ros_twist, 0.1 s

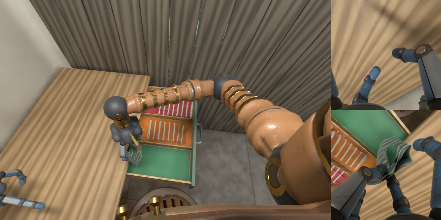R 435 65 1003, 0 0 -100, 39 92 0, 1, tips 0 -11 182, 85 0 180, 0 9 183, -89 0 181. L 343 556 997, 13 -6 -99, -79 60 -14, 44, tips 0 32 179, 146 0 157, 0 -32 179, -146 0 157. Base. Head -15 57. Camera 103 -14 1738, 52 -14 -84, -26 -97 0

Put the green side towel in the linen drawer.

right_twist: {linear: {x: 0.000, y: 0.015, z: -0.086}, angular: {x: 0.00, y: 0.00, z: 0.00}}
right_gripper: {position: 0.000}
right_thumb: {thumb_x: 0.000, thumb_y: 0.000, thumb_z: 0.000}
right_index: {index_x: -0.012, index_y: 0.000, index_z: 0.000}
right_middle: {middle_x: 0.000, middle_y: 0.000, middle_z: 0.000}
right_ring: {ring_x: 0.000, ring_y: 0.000, ring_z: 0.000}
left_twist: {linear: {x: 0.000, y: 0.000, z: 0.000}, angular: {x: 0.00, y: 0.00, z: 0.00}}
left_gripper: {position: 0.044}
left_thumb: {thumb_x: 0.000, thumb_y: 0.000, thumb_z: 0.000}
left_index: {index_x: 0.000, index_y: 0.000, index_z: 0.000}
left_middle: {middle_x: 0.000, middle_y: 0.000, middle_z: 0.000}
left_ring: {ring_x: 0.000, ring_y: 0.000, ring_z: 0.000}
cmd_vel: {linear: {x: 0.000, y: 0.000}, angular: {z: 0.00}}
head: {pan: 0.00, tilt: 0.00}
